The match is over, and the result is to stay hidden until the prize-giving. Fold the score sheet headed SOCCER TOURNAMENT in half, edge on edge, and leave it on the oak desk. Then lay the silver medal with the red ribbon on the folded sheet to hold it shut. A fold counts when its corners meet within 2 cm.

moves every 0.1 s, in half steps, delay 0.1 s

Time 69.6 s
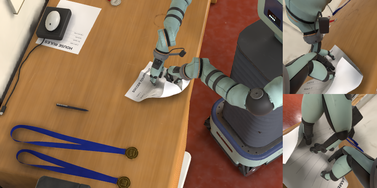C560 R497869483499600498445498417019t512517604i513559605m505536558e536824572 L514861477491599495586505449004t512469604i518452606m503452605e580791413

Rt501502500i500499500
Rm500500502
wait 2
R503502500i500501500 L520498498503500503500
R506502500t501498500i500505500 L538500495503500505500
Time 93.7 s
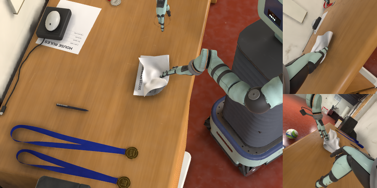C560 R508852547519598491463499407052t512495604i513583605m505536562e558783616 L523873482497598481595497469026t547413563i523378580m504371585e583806422

hold
hold
hold
Lm500500501
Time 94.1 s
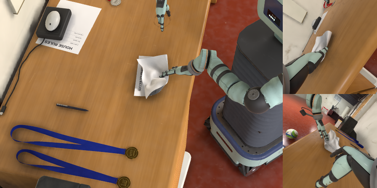C560 R508852547519598491463499407052t512495604i513583605m505536562e558783616 L523873482497598481595497469026t547413563i523378580m504371585e583806422

hold
L505492497501500498500
L509480495504500498500
L514470493507500498500
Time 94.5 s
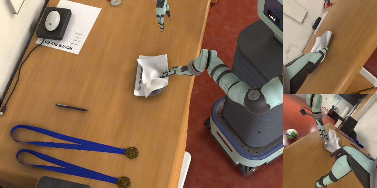C560 R507852547519598491463499407052t512495604i513583605m505536562e558783616 L523872482497598482595497469026t547413563i523378580m504371585e583806421

L518462491507500498500
L526458485507500498500
L538460480508500496500e510476457
L547466475
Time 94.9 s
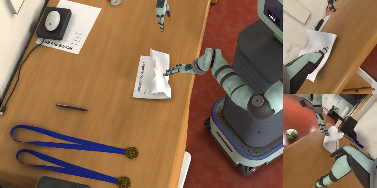C560 R508852547519598491463499407052t512495604i513583605m505536562e558783616 L528865479499599487595497469026t547413563i523378580m504371586e584803414

L556476471
L555494468
L548516465
L535530464
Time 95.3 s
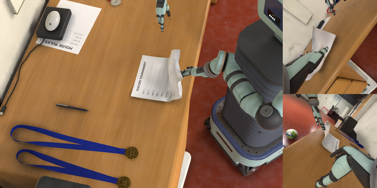C560 R508852547519598491463499407052t512495604i513583605m505536562e558783616 L540863472499599489595497469026t547413563i523378580m504371586e591801402

L527534468
L518524479
L511510491
hold
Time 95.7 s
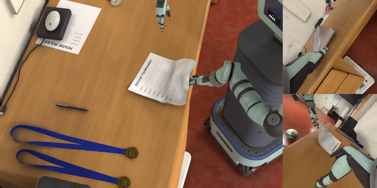C560 R508852547519598491463499407052t512495604i513583605m505536562e558783616 L543868467500599489595497469026t547413563i523378580m504371586e595804399

hold
hold
R499498470498502493500t500496499i500504499
R496500439493504486500
R493500418491504482500
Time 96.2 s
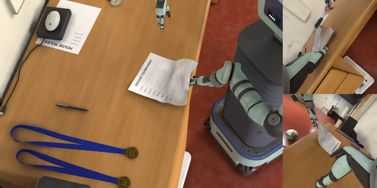C560 R507853543522597490462499407055t512494604i513585605m505536562e553785614 L544868467500599489595497469026t547413563i523378580m504371586e595804398

R492500404491504479500
R490500400490504478500t501500500
R491502399488504477500
R492502397488506477500
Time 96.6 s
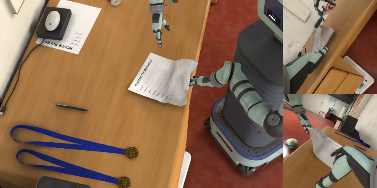C560 R505853525535592483460499408057t512492604i513587604m505536562e544793606 L544868467500599489595497469026t547413563i523378580m504371586e595804399

R492502397490506478500
R491502396488506480500
R491504396488506480500
R490516400490504481500
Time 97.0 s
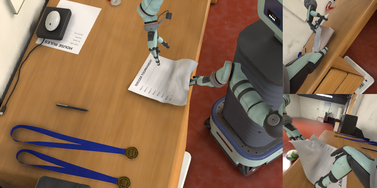C560 R503855502550583474456499410057t513492604i513587604m505536562e534805591 L544868467500599489595497469026t547413563i523378580m504371586e595804398

R490526406491504482500
R493532418493504486500
R494534435495504493500
R496534455495504496500
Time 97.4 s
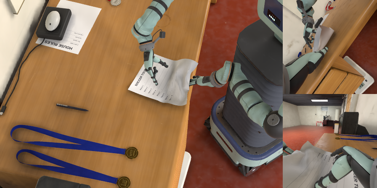C560 R501860482561573468454499411057t513492604i513587604m505536562e529815573 L544868467500599489595497469026t547413563i523378580m504371586e595804399

R499534473497502497500 L501496498500502500500
R500530487 L492492491499506502500
R501526496 L484488481496508502500
R503514500 L480486478496510502500
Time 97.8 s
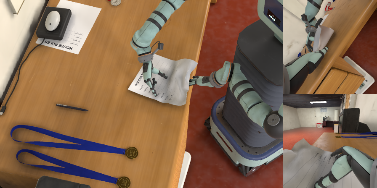C560 R500868475562570466453499411057t513492604i513587604m505536562e530821564 L543868466499599488594497467026t547413563i523378580m504371586e595803398

L475484474495514503500
L471486476495514503500e488468493
L467488480496510502500
Rt499499500 L462492492496506502500
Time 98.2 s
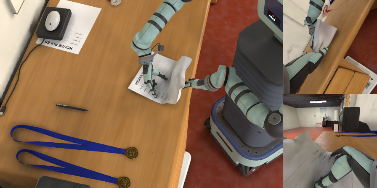C560 R500870475562571466453499412057t514492604i513587604m505536562e530822563 L536865460496599484590497457026t547413563i523378580m504371586e593796396

L461496503
L461500509
Rt498500500 L463504513
L467508514
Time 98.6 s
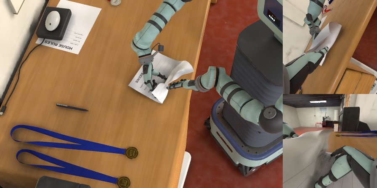C560 R500870475562571466453499412058t514491604i513587604m505536562e530822563 L528865461496598483590496456026t547413563i523378580m504371586e589795400

L470510514
L477508512m500500499
R503498500500500500500t498501500 L484504510
R504498498 L492502506m500499498
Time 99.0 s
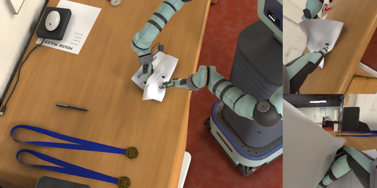C560 R500870475562571466453499412058t513491604i512587604m505536562e530822563 L521868464495598483590497456025t547413563i523378580m503372587e586797406

Lm500500498
Lm501500498
Rt499501499i501499500 Lm501499497
Lm501496492
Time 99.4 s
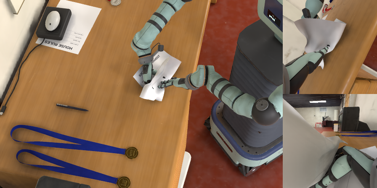C560 R500870475562571466453499412058t512492604i512587604m505536562e530822563 L519868465494598483590497456024t547413563i523378580m503374589e585797407

Lm501495491
Rt499502500
Rt499503501i501498501 Lm500498497
Rt499505501i500497501 Lm500498498
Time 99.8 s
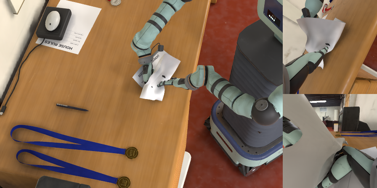C560 R500870475562571466453499412058t513491603i513587604m505536562e530822563 L519868465495598483590497456026t547413563i523378580m504370582e585797407

Ri500495501
Ri500494502 Lm500499500
Ri500493502 Li500501500m500500501
Ri500492502 Lm500501503
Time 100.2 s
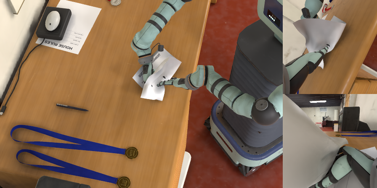C560 R500870475562571466453499412055t513493603i513585605m505536562e530822563 L519868465495598483590497456027t547413563i523378579m504369582e585797407

Li500503502m500503505
Ri500492501
Li500502502m499504504
Ri500493501 Li500503503
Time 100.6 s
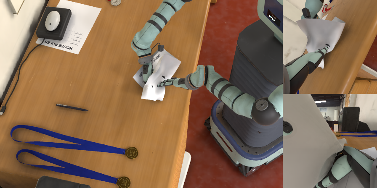C560 R500870475562571466453499412053t513494603i513582606m505536562e530822563 L519868465495598483590497456025t547413563i522380581m504370585e585797407

Ri500493501 Li500501502
hold
Ri499493501 Li500499500m500500501
Ri499492501 Li500498498
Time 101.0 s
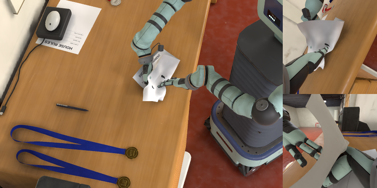C560 R500870475562571466453499412052t513494604i513580606m505536562e530822563 L519868465495598483590497456023t547413563i522381583m503373587e585797407

Lm500499500
Ri500492501 Li500499499
Lm500499499
Lm500498497
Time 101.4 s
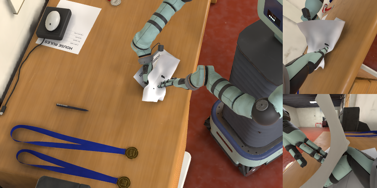C560 R500870475562571466453499412050t513494604i513578606m505536562e530822563 L519868465495598483590497456025t547413563i523379581m504372587e585797407

hold
Lm500498497
Lm500497496
hold
Lm500497495
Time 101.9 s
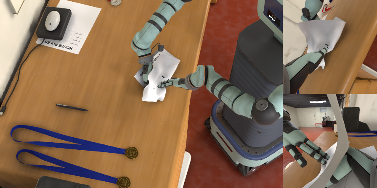C560 R500870475562571466453499412049t513495604i513576606m505536562e530822563 L519868465495598483590497456024t547413563i523379581m504372587e585797407

Lm500497494
Lm500497494
Ri500498501 Lm500497494
Lm500497494
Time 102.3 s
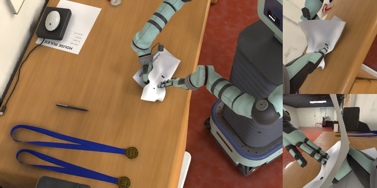C560 R500870475562571466453499412048t513495604i513574607m505536562e530822563 L519868465495598483590497456025t547413563i523379581m504372587e585797407

Ri500499500 Lm500497493
Ri500500499 Lm500496491
Ri500502499
Lm500497494
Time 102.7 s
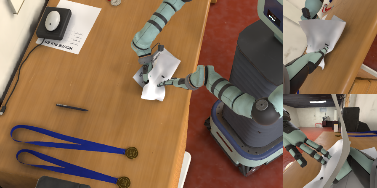C560 R500870475562571466453499412048t513495604i513574607m505536562e530822563 L519868465495598483590497456026t547413563i523379581m504369581e585797407

Ri500502500 Lm500501502
Rt499501499 Lm500502505
Ri499501500 Lm500503506
Rt500501500i499501500 Lm500503505
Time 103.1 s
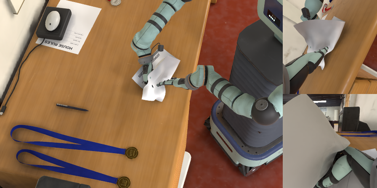C560 R500870475562571466453499412048t513496603i514576607m505536562e530822563 L519868465495598483590497456026t547413563i523379581m503369581e585797407

Lm500503504
Rt503500501i499502500 Lm500502504
Rt503500500
Rt500498500i499502499 Lm500502503
